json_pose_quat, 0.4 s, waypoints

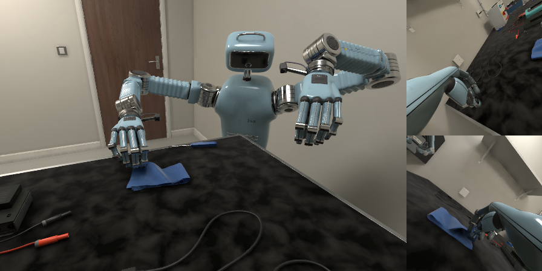R 706 -164 38, 35 27 -90, 71 55 44, 0, tips 16 82 124, 25 92 127, 7 94 128, -11 90 122, -28 93 106. L 590 229 132, 0 0 -100, -100 0 0, 20, tips 16 -71 126, 25 -107 127, 6 -108 127, -12 -108 122, -28 -111 106. Camera 1134 183 334, -86 -33 -38, -36 93 1
{"right": {"position": [0.706, -0.164, 0.038], "rotation": [0.100, 0.430, 0.874, 0.203], "gripper": 0.000, "thumb": [0.016, 0.082, 0.124], "index": [0.025, 0.092, 0.127], "middle": [0.007, 0.094, 0.128], "ring": [-0.011, 0.090, 0.122], "little": [-0.028, 0.093, 0.106]}, "left": {"position": [0.590, 0.229, 0.132], "rotation": [0.002, -0.706, 0.708, -0.001], "gripper": 0.020, "thumb": [0.016, -0.071, 0.126], "index": [0.025, -0.107, 0.127], "middle": [0.006, -0.108, 0.127], "ring": [-0.012, -0.108, 0.122], "little": [-0.028, -0.111, 0.106]}}

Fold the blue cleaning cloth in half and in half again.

{"right": {"position": [0.703, -0.166, 0.030], "rotation": [0.097, 0.431, 0.874, 0.204], "thumb": [0.018, 0.093, 0.120], "index": [0.023, 0.084, 0.124], "middle": [0.006, 0.089, 0.125], "ring": [-0.011, 0.091, 0.122], "little": [-0.028, 0.094, 0.106]}, "left": {"thumb": [0.016, -0.070, 0.126], "little": [-0.027, -0.111, 0.106]}}
